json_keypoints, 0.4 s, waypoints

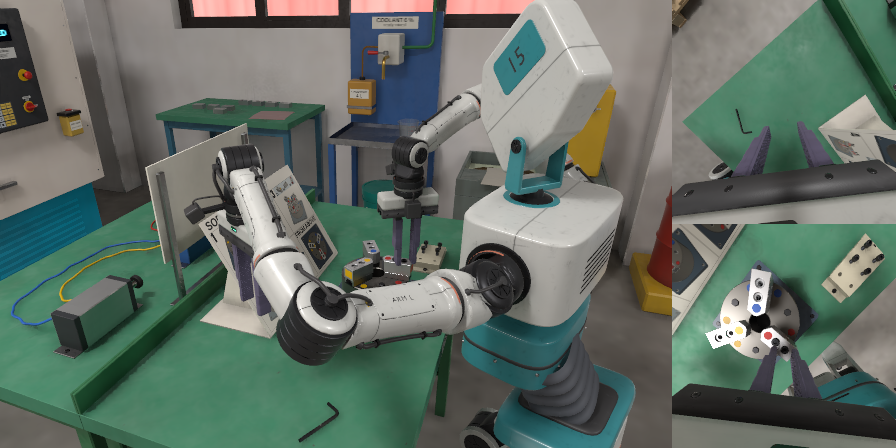R 323 41 135, 0 0 -100, -60 -80 0, 25. L 380 440 198, 0 0 -100, 99 -16 0, 50. Base. Camera -234 885 697, 61 -67 -42, -74 -67 -2
{"right": {"points": [322.5, 41.4, 255.0, 336.2, 59.5, 135.0, 308.8, 23.3, 135.0]}, "left": {"points": [379.5, 440.6, 318.5, 413.9, 434.9, 198.5, 345.2, 446.0, 198.5]}, "base": [0.0, 0.0, 0.000]}

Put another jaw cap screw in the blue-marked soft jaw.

{"right": {"points": [323.2, 40.1, 262.0, 336.7, 57.3, 142.0, 309.6, 23.0, 142.0]}, "left": {"points": [379.6, 440.6, 318.4, 413.9, 434.9, 198.4, 345.2, 446.0, 198.4]}, "base": [-0.1, 0.0, 0.000]}
